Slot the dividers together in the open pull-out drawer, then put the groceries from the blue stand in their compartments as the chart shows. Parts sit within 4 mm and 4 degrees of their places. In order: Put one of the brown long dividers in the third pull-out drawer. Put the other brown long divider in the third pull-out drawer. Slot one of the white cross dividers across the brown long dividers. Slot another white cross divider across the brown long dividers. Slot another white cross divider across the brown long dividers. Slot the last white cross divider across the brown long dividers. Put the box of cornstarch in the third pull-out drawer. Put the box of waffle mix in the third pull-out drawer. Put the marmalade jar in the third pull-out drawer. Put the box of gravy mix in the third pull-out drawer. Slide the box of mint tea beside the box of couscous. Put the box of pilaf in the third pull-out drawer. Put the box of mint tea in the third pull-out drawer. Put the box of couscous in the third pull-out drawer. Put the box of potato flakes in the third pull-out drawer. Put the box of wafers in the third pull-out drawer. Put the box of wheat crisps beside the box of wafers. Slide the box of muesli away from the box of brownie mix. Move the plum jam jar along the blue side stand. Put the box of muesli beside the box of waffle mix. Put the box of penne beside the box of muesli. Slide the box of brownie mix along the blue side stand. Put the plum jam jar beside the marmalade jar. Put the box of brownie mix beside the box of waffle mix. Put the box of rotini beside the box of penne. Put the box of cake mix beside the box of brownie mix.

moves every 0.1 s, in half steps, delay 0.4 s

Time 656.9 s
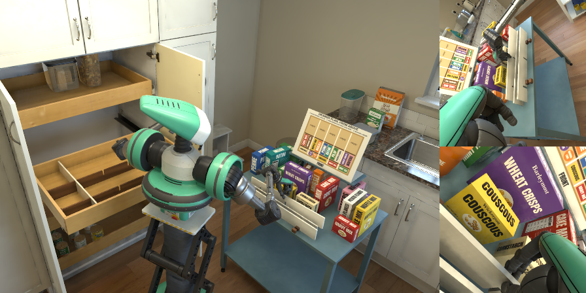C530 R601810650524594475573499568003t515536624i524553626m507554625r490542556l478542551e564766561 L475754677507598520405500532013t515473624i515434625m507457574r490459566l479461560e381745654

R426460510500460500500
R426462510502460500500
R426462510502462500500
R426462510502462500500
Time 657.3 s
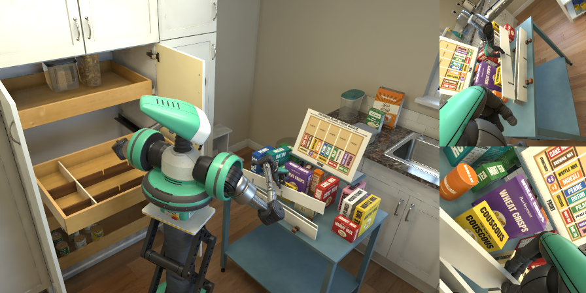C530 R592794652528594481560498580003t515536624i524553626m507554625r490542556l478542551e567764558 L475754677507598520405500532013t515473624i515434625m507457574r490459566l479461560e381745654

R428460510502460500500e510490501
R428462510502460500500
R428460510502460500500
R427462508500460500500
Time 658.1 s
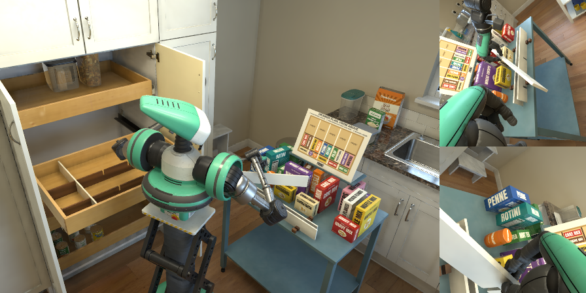C530 R562779657534594502508495600003t514536624i524553626m507554625r490542556l478542551e569762557 L475754677507598520405500532013t515473624i515434625m507457574r490459566l479461559e381745654

R459478505500478500500t503518494i498491496r500501500
R479486504500488500500
hold
hold
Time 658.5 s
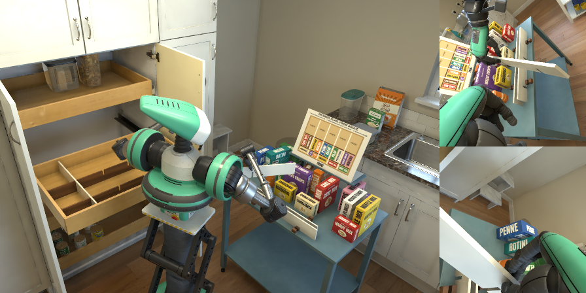C530 R548771659533594512482494598003t514536624i524553626m507554625r490542556l478542551e569761561 L475754677507598520405500532013t515473624i515434625m507457574r490459566l479461559e381745654

R500500498502500502500
hold
R500498500500500500500
hold
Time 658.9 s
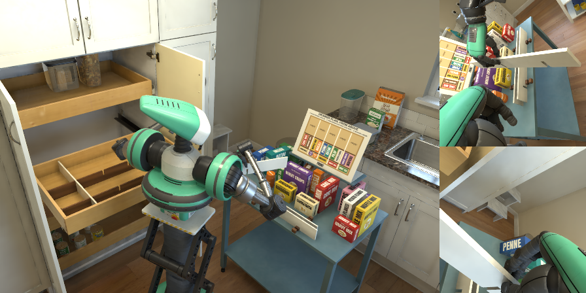C530 R542768660532594515472494596003t515536624i524553626m507554625r490543556l478542551e569760563 L475754677507598520405500532013t515473624i515434625m507457574r490459566l479461559e381745654

hold
hold
B498500505
B495499514
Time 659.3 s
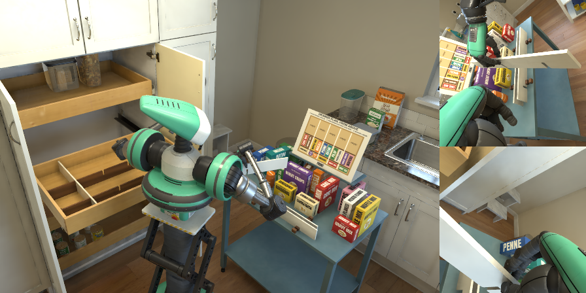C530 R542768660531594515471494596003t515536624i524553626m507554625r490543556l478542551e569760563 L475754677507598520405500532013t515473624i515434625m507457574r490459566l479461560e381745654

B491498525
B487497535
B483496545
B480495555
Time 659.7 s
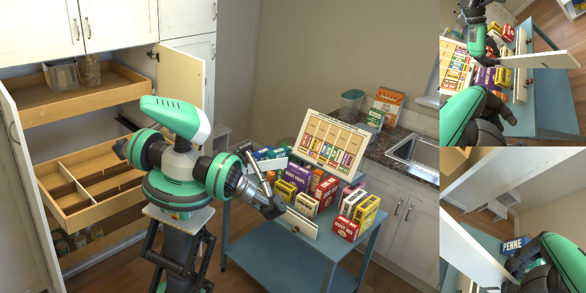C530 R542769661531594515471494596003t515536624i524553626m507554625r490543556l478542551e569760563 L475754677507598520405500531013t515473624i515434625m507457574r490459566l479461560e380745653

B477495563
B474494570
B472493576
B471492581
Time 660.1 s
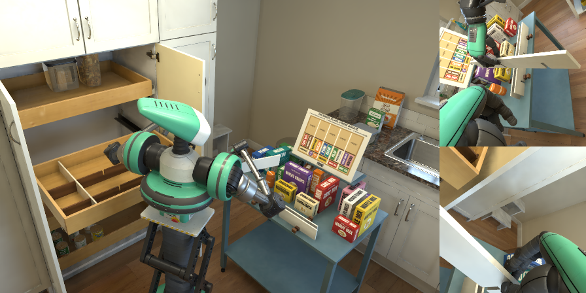C530 R532769663529594518462494592003t515536624i524553626m507554625r490543556l478542551e568760568 L463754673505598520403500522013t515473624i515434625m507457574r490459566l479461560e372745640

B470492583
B469492585
B469492585
B470492584
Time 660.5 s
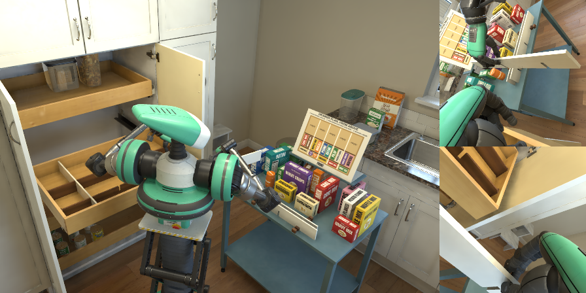C530 R511769663525594523445494583003t515536624i524553626m507554625r490543556l478542551e564760578 L441754660501598521400500503013t515473624i515434625m507457574r490459566l479461560e358745610

B471492582
B472493578
B473493572
Rt503518493m498491495 B476494565
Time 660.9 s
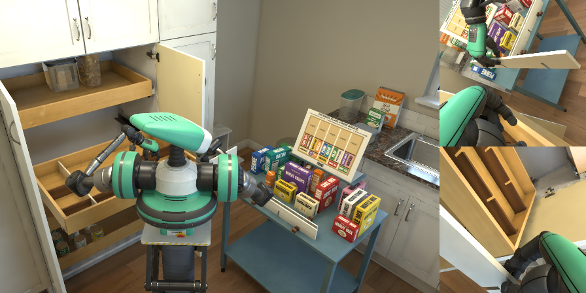C530 R485768659519594529427494568003t515536624i524553626m507554625r490543556l478542551e557760588 L418754639496598520402500479013t515473624i515434625m507457574r490459566l479461560e349745570

B479495557
B483496549
B486497539
B490498529
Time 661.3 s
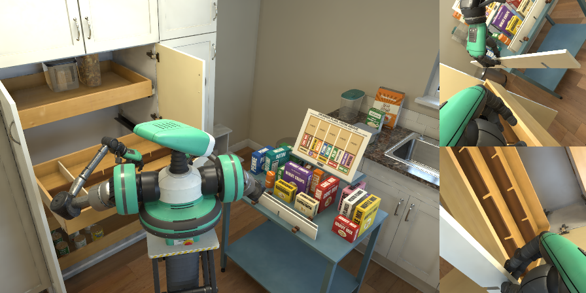C530 R463768649512594532414494550003t515536624i524553626m507554625r490543556l478542551e549760597 L402754615492598519409500458013t515473624i515434625m507457574r490459566l479461559e350745533

B493499517
B497499508
B504500506
B512501511
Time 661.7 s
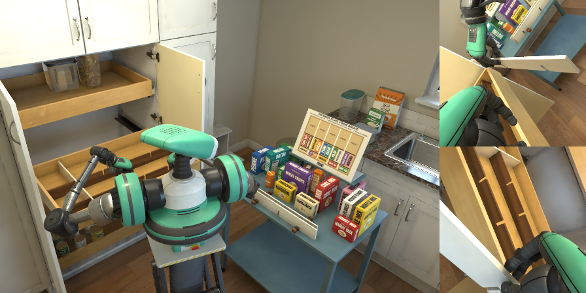C530 R450768640507594534407494537003t515536624i524553626m506554625r490543556l478542551e543760601 L395753597489598518416500445013t515473624i515434625m507457574r490459566l479461559e355745509

B519501518
B526501525
B532502531
B537502536
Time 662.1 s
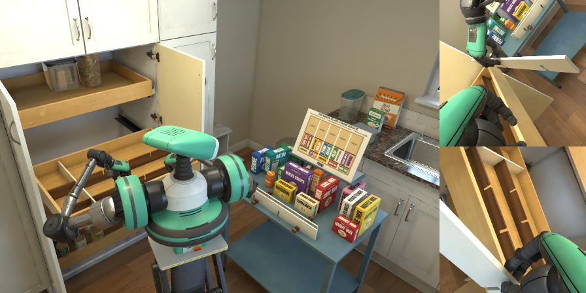C530 R447768638506594534406494534003t515536624i524553626m505554625r490543556l478542551e541760602 L393753593488598517418500442013t515473624i515434625m507457574r490459566l479461559e356745504

B540502539
B542503542
B542503542
B541503541
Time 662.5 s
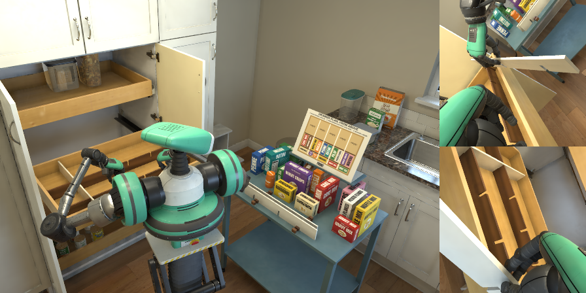C530 R434768645504594535404494527003t515536624i524553626m505554625r490543556l478542551e530761615 L384753597487598516422500437013t515473624i515434625m507457574r490459566l479461560e353745505

B538502538
B534502534
B528501528
B521501521
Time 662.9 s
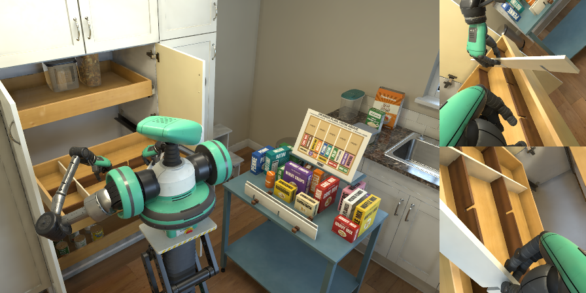C530 R412768654500594535401494516003t515536624i524553626m505554625r490543556l478542551e511760636 L367754601485598515430500428013t515473624i515434625m507457574r490459566l479461560e348745505

B514501513
B506501506
Rt502518494i497490496m500492496
hold
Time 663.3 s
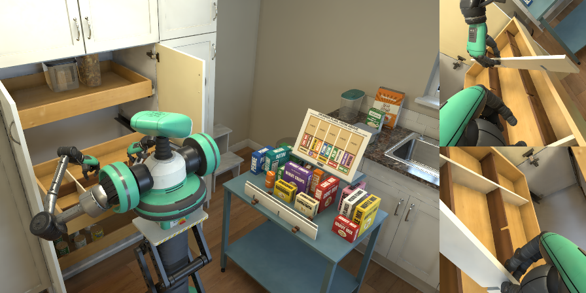C530 R392769660497594534400494506003t515536624i524553626m505554625r490543556l478542551e493760651 L353754603484598513437500422013t515473624i515434625m507457574r490459566l479461559e343745506

hold
hold
hold
hold
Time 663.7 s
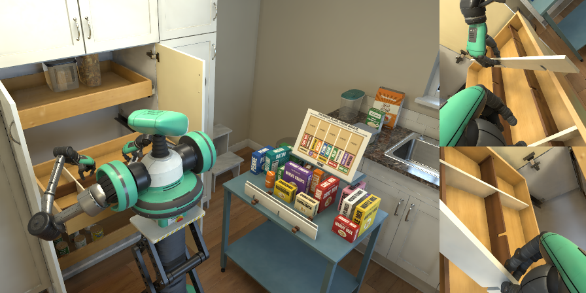C530 R387769661496594534400494504003t515536624i524553626m506554625r490543556l478542551e488760655 L349754602484598513439500420013t515473624i515434625m507457574r490459566l479461560e342745505

hold
hold
R484498502500492500500 Lt500506500i500494500
R463500506500482500500 Lt500511500i500489500
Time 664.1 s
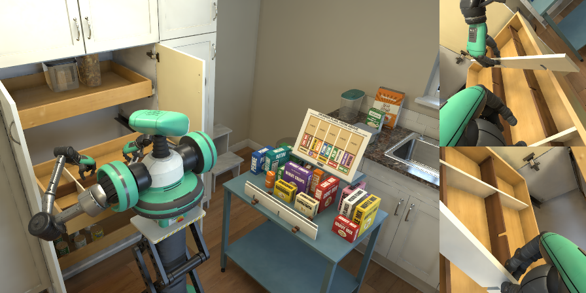C530 R387768661496594534400494504003t515536624i524553626m506554625r490543556l478542551e488760655 L350754602484598513439500420013t515473624i515434625m507457574r490459566l479461559e342745505

R445500510500472500500
R436500513500466500500
R432500512500464500500
R432500512502464500500
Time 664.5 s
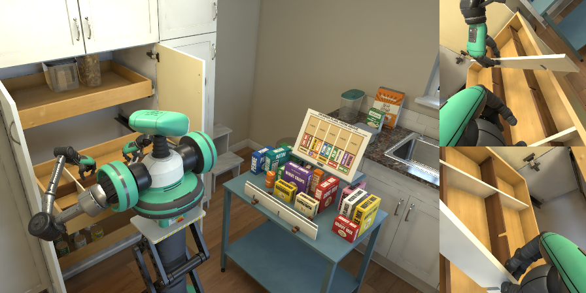C530 R387768661495594534400494502003t515536624i524553626m506554625r490543556l478542551e487760655 L350753602484598513439500420015t515474624i515433625m507457574r490459566l479461560e342745505

R430500512502464502500
R430498512500462502500
R430498512500462502500
R430500512500464502500 L504500502
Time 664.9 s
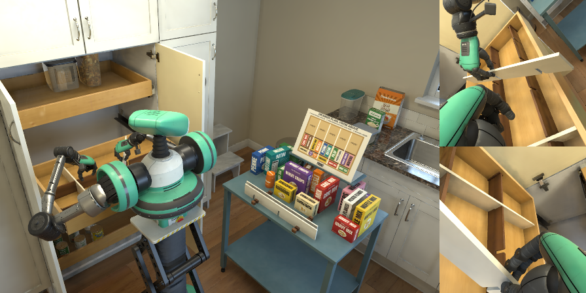C530 R374769663488594533402495481003t515536624i524553626m506554625r490543556l478542551e479758656 L350754602484598513439500420029t515484624i515423625m507457574r490459566l479461560e342745505

R432500512500466502500 L522498521500504500500
R436498511500466500500 L543496541500508500500
R448498510500472500500 L563496560500510500500
R463500508500480502500 L576494571502512500500
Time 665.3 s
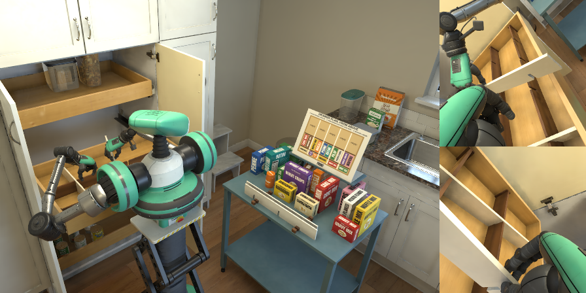C530 R359770666480594529410495456003t515536624i524553626m506554625r490543556l478542551e466753657 L350754602484598513439500420029t515484624i515423625m507457574r490459566l479461560e342745505

R481500504502490502500 L582494576502514500500
L583494578502514500500
L582500574502514498500
L575512567502512498500
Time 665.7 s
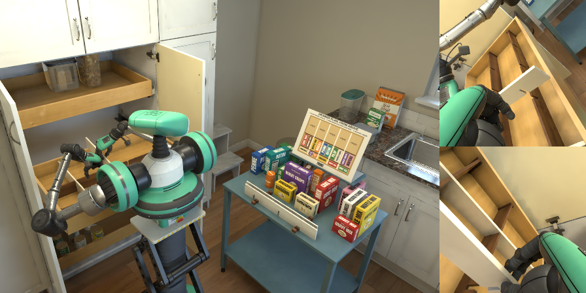C530 R345770669474594523423495436003t515536624i524553626m506554625r490543556l478542551e451745655 L359753611484598513435500424029t515484624i515423625m507457574r490459566l479461560e341749520

L549530544502508500500
L524540521502504500500
Rt501518493m500493496 L507530505
hold
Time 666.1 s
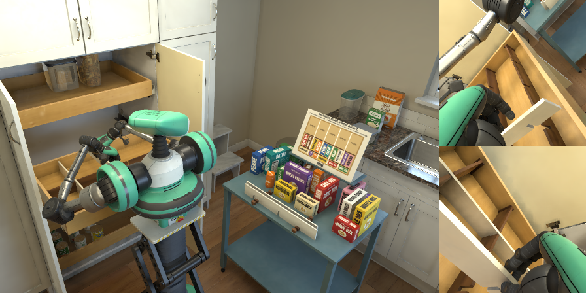C530 R344770669473593523425495434003t515536624i524553626m506554625r490543556l478542551e450745655 L376753627486598515428500431029t515484624i515423625m507457574r490459566l479461560e344750539

hold
L500500500
hold
hold
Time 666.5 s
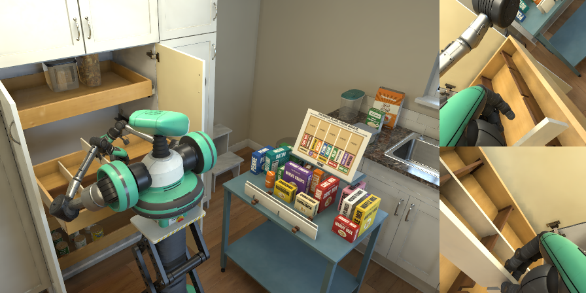C530 R344770669473593523425495434003t515536624i524553626m506554625r490543556l478542551e450745655 L381759631486598516426500433029t515484624i515423625m507457574r490459566l479461560e345753541

hold
L500500500
L500500500
L500500500
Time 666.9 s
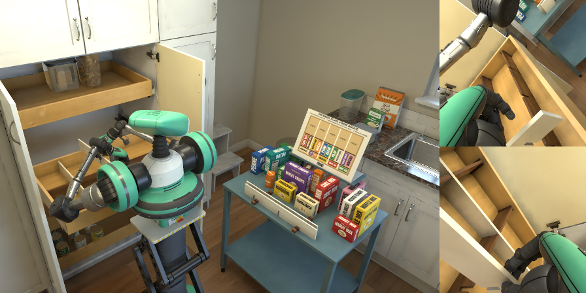C530 R344770669473593523425495434003t515536624i524553626m507555625r490543556l478542551e450745655 L381759631486598517426501433029t515484624i515423625m507457574r490459566l479461560e345753540

hold
hold
R497502506498502502500
R494506513496506504500 L500502500
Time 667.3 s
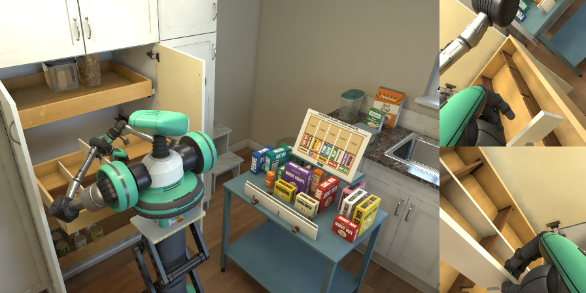C530 R344770669473593523425495434003t515536624i524553626m507555625r490543556l478542551e450745655 L381759631486598517426501433029t515484624i515423625m507457574r490459566l479461560e345753540

R494512515496508504500 L498516504
R496516514498508504500 L495532507498500500500
R497520508 L493540509
R500522504498502500500 L495540509500502500500
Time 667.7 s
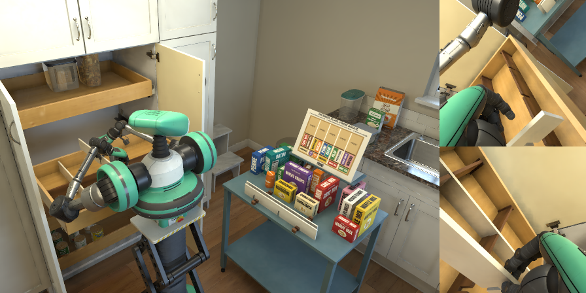C530 R343770670473593523425494434003t515536624i524553626m507555625r490543556l478542551e450745655 L381759631486598517426501433029t515484624i515423625m507457574r490459566l479461560e345753540

R500514500 L495538505
R500504498 L498536502
Rt503518494m498491496 L500532500
L502528498
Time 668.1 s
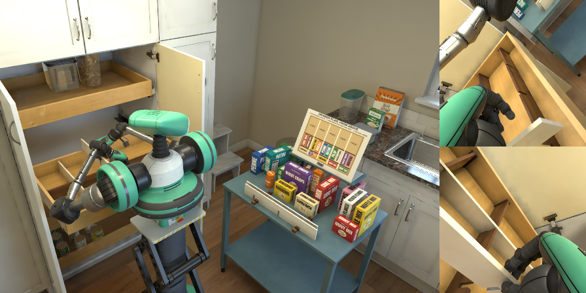C530 R342774673472593522422491438003t515536624i524553626m507555625r490543556l478542551e450746654 L380765633486598516426500433029t515484624i515423625m507457574r490459566l479461560e346755539

L500518498
hold
hold
hold
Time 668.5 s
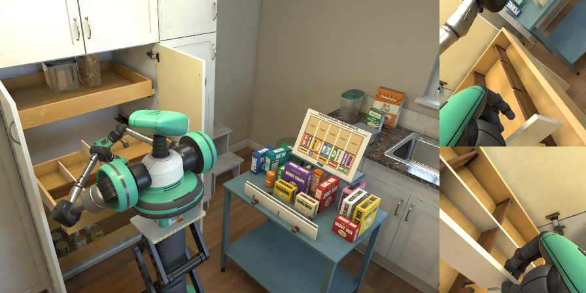C530 R342776672472594522422491438003t515536624i524553626m507555625r490543556l478542551e450747654 L379772634486598516425500433029t515484624i515423625m507457574r490459566l479461560e348757537

Lt500494500i500505500
hold
Li500505500
Lt500496500i500504500
Lt500496500i500504500
